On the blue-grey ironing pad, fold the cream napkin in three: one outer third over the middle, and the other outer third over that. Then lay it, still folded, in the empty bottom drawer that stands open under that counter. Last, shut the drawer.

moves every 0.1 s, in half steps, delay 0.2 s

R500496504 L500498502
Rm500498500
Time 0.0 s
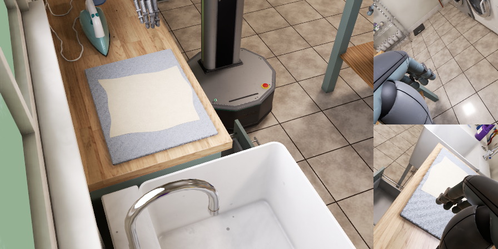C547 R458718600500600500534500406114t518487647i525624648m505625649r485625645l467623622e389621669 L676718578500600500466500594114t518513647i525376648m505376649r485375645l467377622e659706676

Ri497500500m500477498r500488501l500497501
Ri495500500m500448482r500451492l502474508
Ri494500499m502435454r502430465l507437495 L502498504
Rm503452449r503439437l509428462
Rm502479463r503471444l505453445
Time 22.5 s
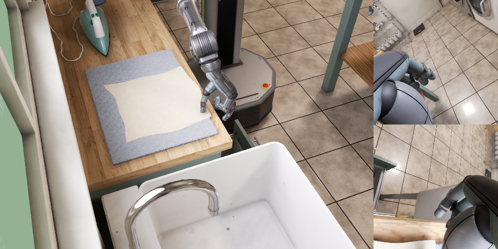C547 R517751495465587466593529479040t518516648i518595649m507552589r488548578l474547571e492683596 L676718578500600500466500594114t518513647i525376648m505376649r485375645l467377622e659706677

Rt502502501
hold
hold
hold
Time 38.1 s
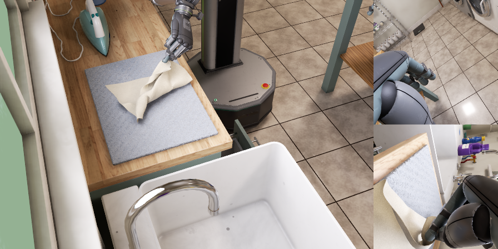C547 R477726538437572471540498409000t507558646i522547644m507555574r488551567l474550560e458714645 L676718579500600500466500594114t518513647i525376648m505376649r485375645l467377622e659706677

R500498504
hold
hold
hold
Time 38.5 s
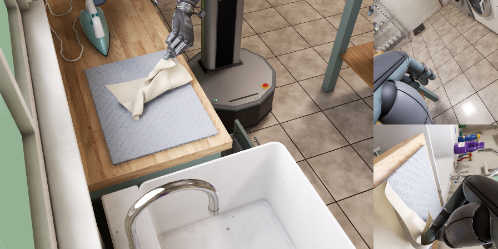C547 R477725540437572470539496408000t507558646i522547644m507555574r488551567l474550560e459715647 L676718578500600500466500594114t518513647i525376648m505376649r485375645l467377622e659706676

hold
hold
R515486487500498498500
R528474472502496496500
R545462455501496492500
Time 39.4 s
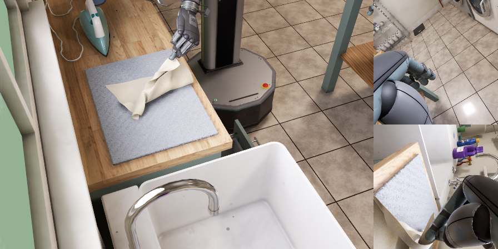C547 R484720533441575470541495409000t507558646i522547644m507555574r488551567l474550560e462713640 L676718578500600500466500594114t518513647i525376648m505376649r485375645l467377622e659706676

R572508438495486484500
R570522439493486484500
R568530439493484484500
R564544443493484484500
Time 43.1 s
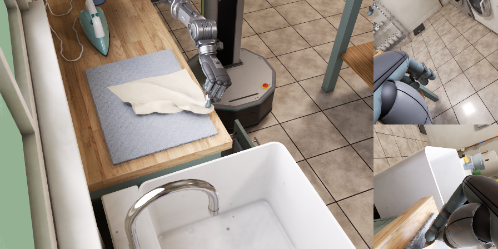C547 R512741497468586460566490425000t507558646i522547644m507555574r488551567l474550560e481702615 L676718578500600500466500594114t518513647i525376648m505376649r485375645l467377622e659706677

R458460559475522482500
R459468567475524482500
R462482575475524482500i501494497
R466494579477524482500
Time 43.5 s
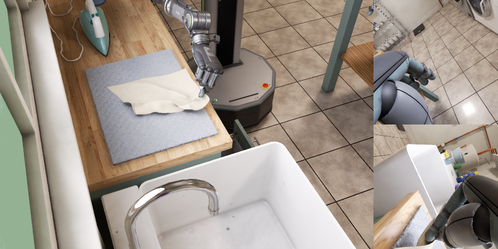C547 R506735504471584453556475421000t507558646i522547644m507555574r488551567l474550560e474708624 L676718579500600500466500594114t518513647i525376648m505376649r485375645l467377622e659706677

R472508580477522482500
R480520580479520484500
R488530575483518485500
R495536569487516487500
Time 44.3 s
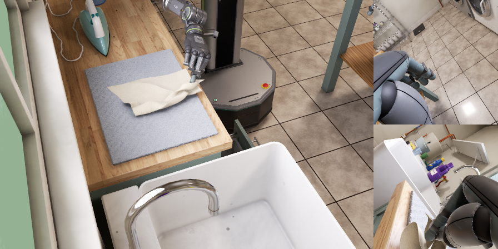C547 R500740525474578443533451419000t508559646i523546644m507555575r488551567l474550560e469721653 L676718578500600500466500594114t518513647i525376648m505376649r485375645l467377622e659706676

hold
hold
hold
hold
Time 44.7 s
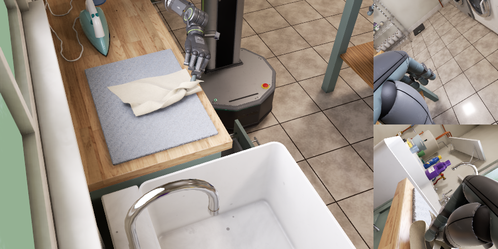C547 R500742528474578442530450419000t508559646i523546644m507555575r488551567l474550560e471723658 L676718578500600500466500594114t518513647i525376648m505376649r485375645l467377622e659706676

hold
Rt510505499i499503501m500497503r500499502l501499502
Rt509487502i497520505m500497509r500499505l501498506
Rt507477502i496528505m500495510r500497509l500499506
Rt508477502i495537506m500498510r500498506l501498508
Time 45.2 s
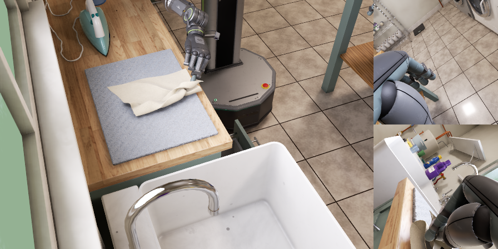C547 R500742528474578443530450419000t508558646i523546644m507554575r488551568l474549561e471723658 L676718578500600500466500594114t518513647i525376648m505376649r485375645l467377622e659706676

Rt512468504i494540507m500500506r500499503
Rt516471503i494537505m500500503r500500502
Rt505491501i499506501m500501502r500500502
Rt499502500i500495500r500500502l500500501
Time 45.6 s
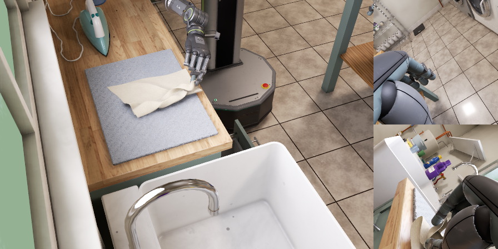C547 R500742528474578443530450419017t517532648i518582649m507552587r488548575l475546570e471723658 L676718578500600500466500594114t518513647i525376648m505376649r485375645l467377622e659706676

Rt497507500i501490500r500500502
Rt498505500m500500501
hold
Ri500498500
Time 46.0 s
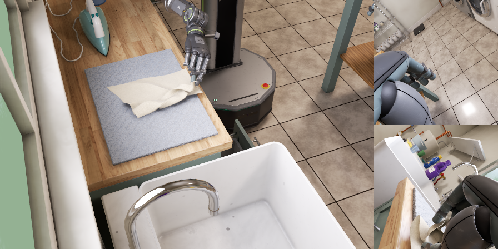C547 R500742528474578443530450419019t518530648i518582649m507552588r488548578l474546571e471723658 L676718578500600500466500594114t518513647i525376648m505376649r485375645l467377622e659706676

hold
R500496502
R500486502504498502500
R500476504508496503500
R500462504514492505500
R502456506519490507500
R502446506521488508500
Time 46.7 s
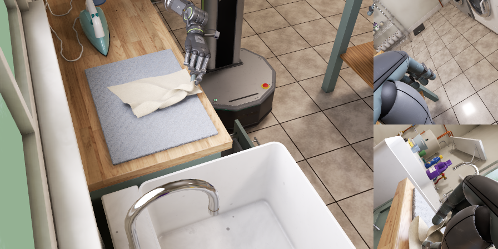C547 R500741528474578444531451418016t518531648i518580649m508552588r488548578l474546571e470723657 L676718578500600500466500594114t518513647i525376648m505376649r485375645l467377622e659706676

R505446508523488508500
R503458508
R502474506510494503500
hold
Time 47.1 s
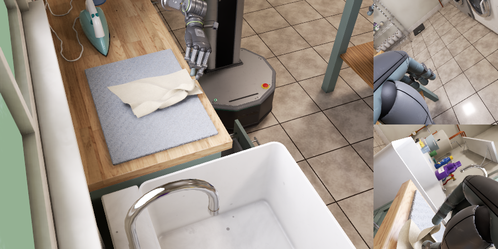C547 R501734529473583450537461416016t518531648i518580649m508552588r488548578l474546571e466720651 L676718578500600500466500594114t518513647i525376648m505376649r485375645l467377622e659706676

hold
hold
hold
R504496496504514496500
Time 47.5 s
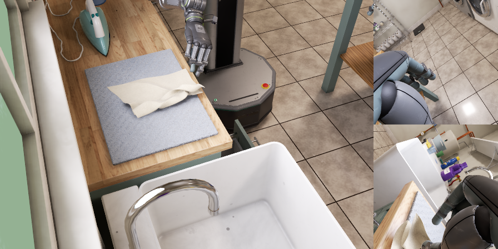C547 R501731530473584453540466415016t518531648i518580649m508552588r488548578l475546571e464718648 L676718578500600500466500594114t518513647i525376648m505376649r485375645l467377622e659706676

R505494492509526491500
R509492485513538489500
R509492483515542489500
R509494483517544489500
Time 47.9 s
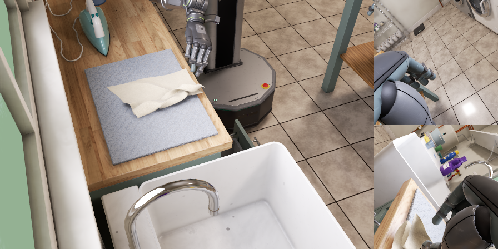C547 R501731529473586458532467411016t518531648i518580649m508552588r488548578l475546571e467718647 L676718578500600500466500594114t518513647i525376648m505376649r485375645l467377622e659706677

R509494485517544489500
R507492485515544487500
R507492483515544487500
R507494483515544487500
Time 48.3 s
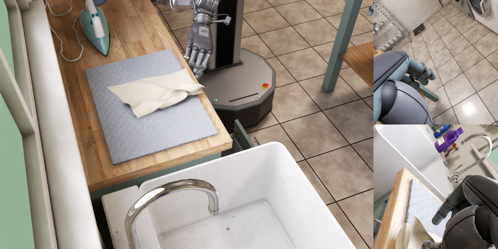C547 R502731527470592473509474404016t518531648i518580649m508552588r488548578l475546571e475717639 L676718578500600500466500594114t518513647i525376648m505376649r485375645l467377622e659706676

R507496483517544489500
R505498486517544489500
R505498486517544489500
R503502486515544489500
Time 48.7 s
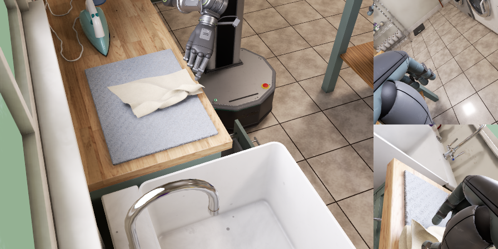C547 R503731524473595488484483403016t518531648i518580649m508552588r488548578l475546571e483713630 L676718578500600500466500594114t518513647i525376648m505376649r485375645l467377622e659706677

R503506486515544487500
R505522484513542487500
R505536482509538487500
R503544484507532489500
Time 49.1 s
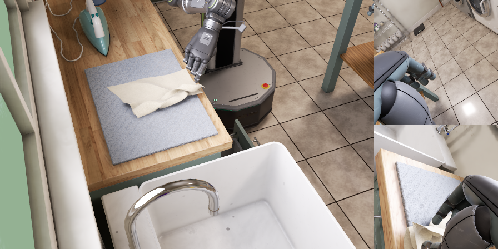C547 R504732523478598502460493409016t518531648i518580649m508552588r488548578l475546571e488707621 L676718578500600500466500594114t518513647i525376648m505376649r485375645l467377622e659706677

R501542488503526492500
R502528494502516496500
hold
hold
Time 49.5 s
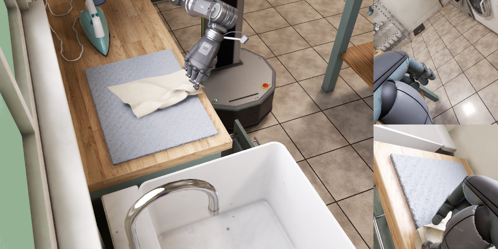C547 R505739520485598509445500417016t518531648i518580649m508552588r488548578l475546571e492703615 L676718578500600500466500594114t518513647i525376648m505376649r485375645l467377622e659706677

hold
hold
R500502504t500501500i500498500
R500504504t499504500i500495500
Ri500495500
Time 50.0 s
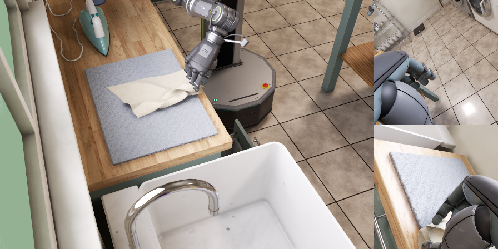C547 R505740520486598510443500418016t518531648i518580649m508552588r488548578l475546571e493703615 L676718578500600500466500594114t518513647i525376648m505376649r485375645l467377622e659706677

Rt500504500i501494500
Rt500504500i500494500
Rt500504500i500494500
Rt500504500i500494500
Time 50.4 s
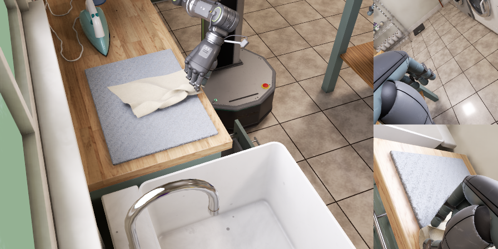C547 R505741520486598510443500418009t518536648i519574649m508552589r488548578l475546571e493703615 L676718578500600500466500594114t518513647i525376648m505376649r485375645l467377622e659706677

Rt500504500i501494500
Rt500504500i501494500
Rt500504500i501494500
Rt500504500i501494499
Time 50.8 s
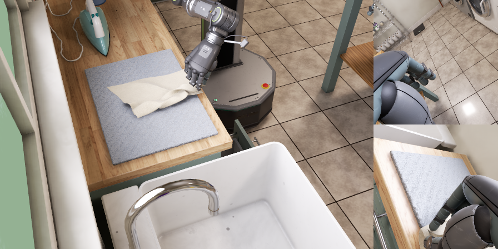C547 R505741520486598510443500418001t518540648i519567650m508552589r488548578l475546571e493703615 L676718578500600500466500594114t518513647i525376648m505376649r485375645l467377622e659706677

Rt500504500i501494498
Rt500505500i501494498
R500496502500502498500t500506500i500496499
R498482498493504490500t500507499
R496466494487508483500t500504499i500499500
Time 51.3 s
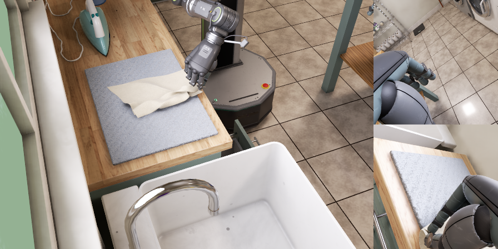C547 R505741520486598510443500418000t518543649i520562649m507552589r488548578l475546571e493703615 L676718578500600500466500594114t518513647i525376648m505376649r485375645l467377622e659706677

R491450491480512475500t501509497i501493498m500500499l500500499
R489442491476514468500t501513496i502489496m500500496r500500496l501500497
R489436489473516464500t501514496i502488496
R491438489473514466500m500500496l501501497
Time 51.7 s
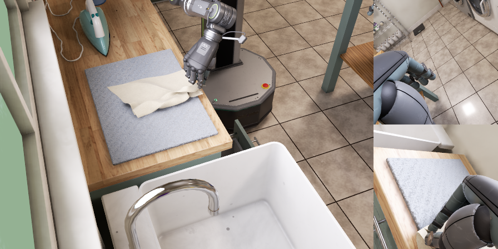C547 R505738519493600505440499420000t517545649i520563650m507552588r488548578l474546571e490703615 L676718578500600500466500594114t518513647i525376648m505376649r485375645l467377622e659706677

R493454492480510475500m500500496r500500497l501501497
R496472496489506485500m500500496r500500497l501501497
Rm500500496r500500497l500501497
Rm500500496r500501497l500500497
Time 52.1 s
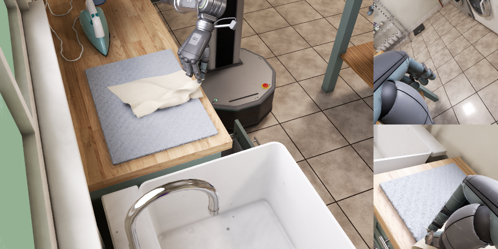C547 R504729516510599491434500425000t517546649i519563650m508552583r488548574l475547567e481703616 L676718578500600500466500594114t518513647i525376648m505376649r485375645l467377622e659706677

R500496502m500500496r500501497l500500497
Rm500500497r500501497l500501497
Rm500501497r499501497
hold
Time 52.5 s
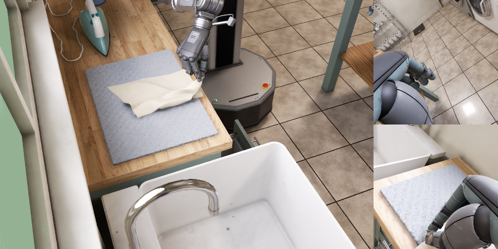C547 R504727516513598489433500426000t517546649i520563650m508552578r489549570l475548563e479703616 L676718578500600500466500594114t518513647i525376648m505376649r485375645l467377622e659706677

Rm500501498r499501498l500501499
Rm500501499r500502499
hold
hold
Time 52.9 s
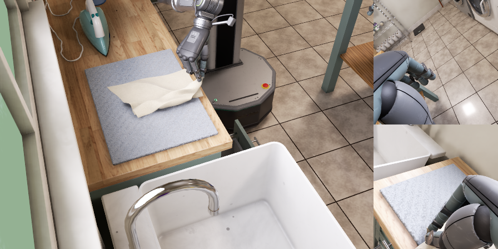C547 R504727516513598489433500426000t517546649i520563650m508553575r488550567l474549561e479702616 L676718578500600500466500594114t518513647i525376648m505376649r485375645l467377622e659706677

hold
hold
hold
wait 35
R494502521489506491500
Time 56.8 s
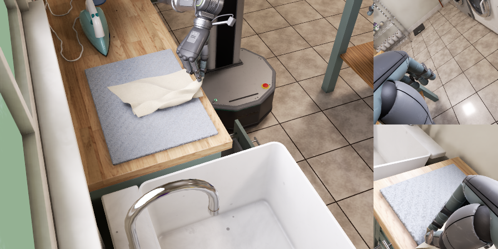C547 R504727516513598489433500426000t517547649i519563650m508554575r488551567l474550561e479702616 L676718578500600500466500594114t518513647i525376648m505376649r485375645l467377622e659706677

R489508539478512480500
R482514557470516470500t501512496
R481518564465518467500
R479530568465516467500
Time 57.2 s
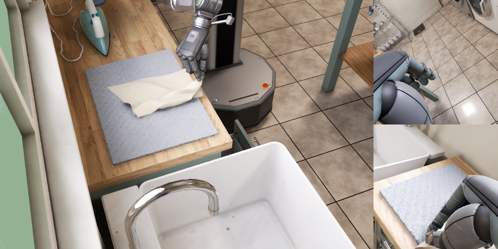C547 R504728517516597484431500427000t518547649i519563650m508554575r488551567l474550561e477705619 L676718578500600500466500594114t518513647i525376648m505376649r485375645l467377622e659706677

R479542570465516467500
R479554568466514469500
R481560564468512472500
R484560553472508476500
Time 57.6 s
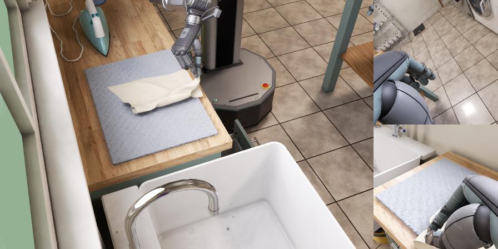C547 R501732526530589465425499434000t518547649i520563650m508554575r488551567l474550561e468713636 L676718579500600500466500594114t518513647i525376648m505376649r485375645l467377622e659706677

R487554541479504482500
R492538527485502489500
hold
hold
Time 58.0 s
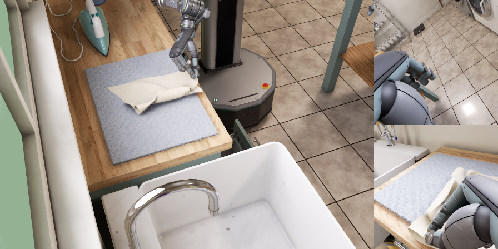C547 R499740534539577450421500438000t518547649i520563650m508554575r488551567l474550561e464720654 L676718579500600500466500594114t518513647i525376648m505376649r485375645l467377622e659706676

hold
hold
hold
Rt501511496i502489496
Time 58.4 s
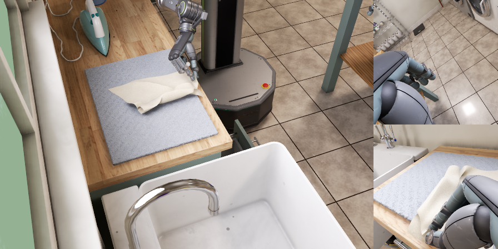C547 R498743535541574447421500438000t517547649i520562650m508554575r488551567l474550561e463721658 L676718578500600500466500594114t518513647i525376648m505376649r485375645l467377622e659706676

Rt501504498i501497499m500499504r500499502l501499502
Rt500493499i499508500m500497509r500497508l501499504
Rt500488500i498515500m500499508r500496508l501498509
Rt501487500i498516499m500500507r500498509l501498508
Rt500492500i498510499m500500503
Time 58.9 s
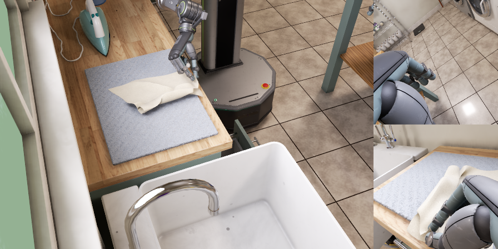C547 R498743535541574447421500438000t518544648i520565650m508551581r488549571l475548564e463721658 L676718578500600500466500594114t518513647i525376648m505376649r485375645l467377622e659706676

Ri499503500m500500503l500500502
Rm500500503l500500501
hold
hold
R500474504
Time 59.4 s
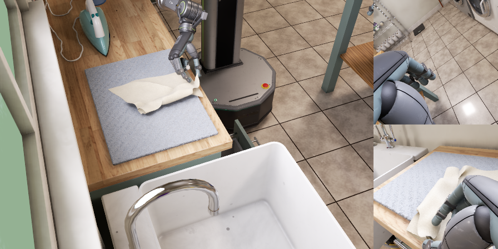C547 R498743535541574447421500438013t518534648i518578650m508552587r488548578l475547571e463721658 L676718578500600500466500594114t518513647i525376648m505376649r485375645l467377622e659706676

R496448502500500498500
R479424492502500496500
R458414475506502494500
R428422453511502487500
R407436433517504483500
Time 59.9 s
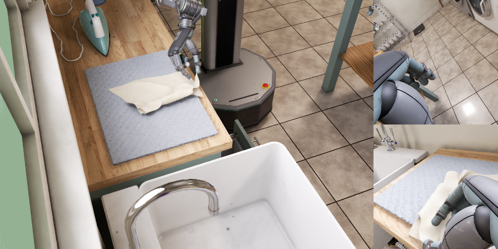C547 R498737535541574447421500439014t518533648i518578650m508552588r488548578l475547571e461720656 L676718578500600500466500594114t518513647i525376648m505376649r485375645l467377622e659706676

R390452420521504480500
R381462413520504478500
R377476411522504474500
R373490413524502470500
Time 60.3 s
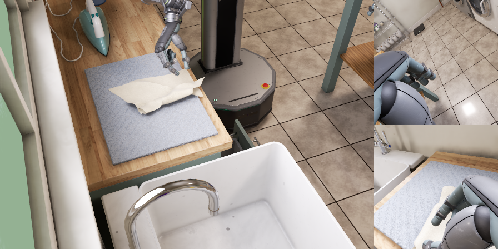C547 R486727526546574452421511440014t518533648i518578650m508552588r488548578l475547571e445707643 L676718578500600500466500594114t518513647i525376648m505376649r485375645l467377622e659706676

R378502419526502470500
R384510425524502470500
R395516432522504472500
R405518439518504475500
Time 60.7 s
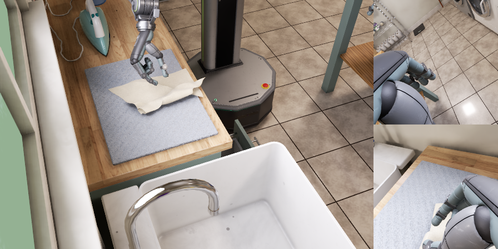C547 R467726512557572461423530444014t518533648i518578650m508552588r488548578l475547571e432690631 L676718578500600500466500594114t518513647i525376648m505376649r485375645l467377622e659706677

R426514453515502481500
R456508473
hold
hold
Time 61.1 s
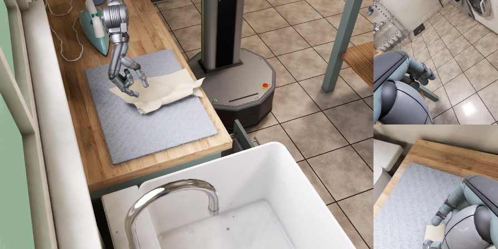C547 R452728502567567468428548449014t518533648i518578650m508552588r488548578l475547571e433680621 L676718578500600500466500594114t518513647i525376648m505376649r485375645l467377622e659706677

hold
R500498504500502500500
hold
hold
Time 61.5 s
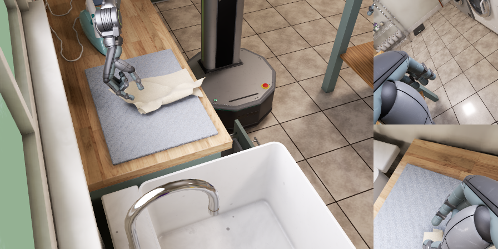C547 R449729501568566470429550450014t518533648i518578650m508552588r488548578l475547571e434678618 L676718578500600500466500594114t518513647i525376648m505376649r485375645l467377622e659706677

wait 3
R502496504
hold
hold
R508522495502496498500
R511544487504494496500
R513560485504492494500
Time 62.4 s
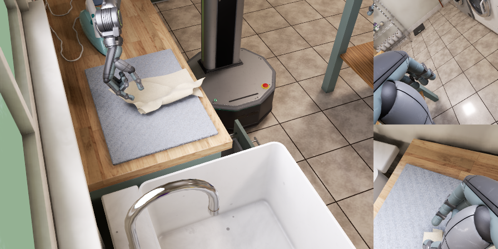C547 R449729501568566469429550450014t518533648i518578650m508552588r488548578l475547571e434678618 L676718578500600500466500594114t518513647i525376648m505376649r485375645l467377622e659706677

R513558487504494496500
R510550497504496498500
R508538501502496498500
R504522506
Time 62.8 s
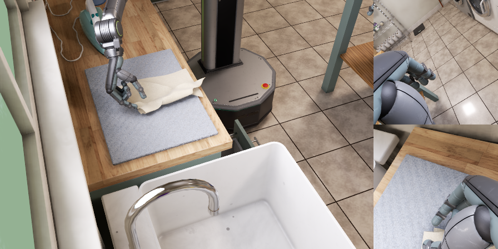C547 R451738498572564474433554449014t518533648i518578650m508552588r488548578l475547571e440679613 L676718578500600500466500594114t518513647i525376648m505376649r485375645l467377622e659706677

hold
R502502504
hold
hold
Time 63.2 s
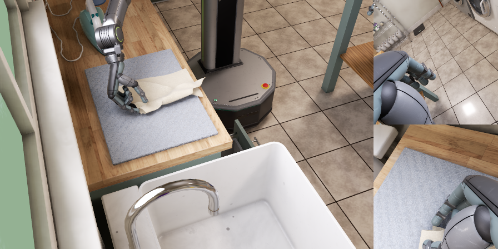C547 R452742498573564475434555448014t518533648i518578650m508552588r488548578l475547571e443679611 L676718578500600500466500594114t518513647i525376648m505376649r485375645l467377622e659706677

R500496504
hold
R506502506494500506500
R515506507491500511500
R519508511491500511500
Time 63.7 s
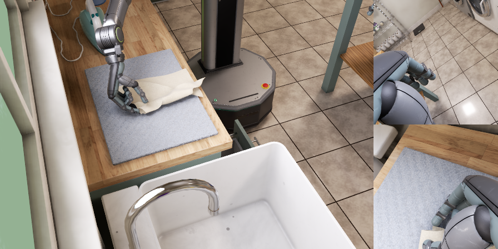C547 R452743498572564475434554448014t518533648i518578650m508552588r488548578l475547571e443679611 L676718578500600500466500594114t518513647i525376648m505376649r485375645l467377622e659706677

R519502513494500506500
R515498515502500498500
R513496513507500489500
R509494511507500489500
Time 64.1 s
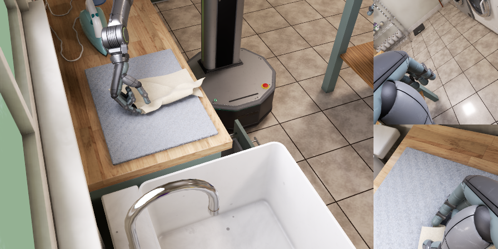C547 R454744499569567473431549446014t518533648i518578650m508552588r488548578l475547571e443683615 L676718578500600500466500594114t518513647i525376648m505376649r485375645l467377622e659706677

hold
hold
hold
hold
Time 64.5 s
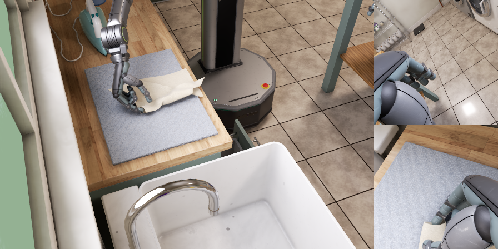C547 R455744501572564475434554448014t518533648i518578650m508552588r488548578l475547571e442682614 L676718578500600500466500594114t518513647i525376648m505376649r485375645l467377622e659706677

R502498504t500503500i500495500
R504500506t500505500i501493500
R505500508
R505500510t500504500i501493499
R505500510t500504500i501494500
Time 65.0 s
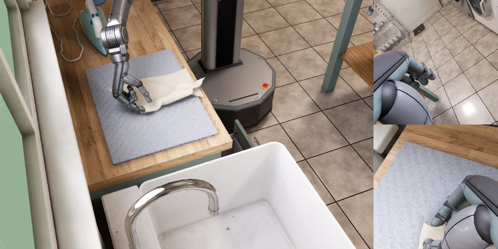C547 R455744501572564475434554448008t518537648i518573650m508552588r488548578l475547571e442682614 L676718578500600500466500594114t518513647i525376648m505376649r485375645l467377622e659706677

R505500508i500495500
Rt500504500i500495500
Rt500504500i501494500
Rt500504500i501494499
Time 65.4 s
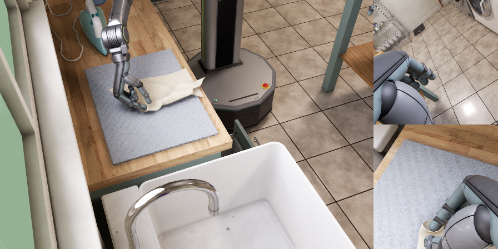C547 R456745502572564475434554448000t518541648i519566650m508552588r488548578l475547571e442683615 L676718578500600500466500594114t518513647i525376648m505376649r485375645l467377622e659706677

Rt500504500i501494499
Rt500505500i501495499
hold
Rt500507500
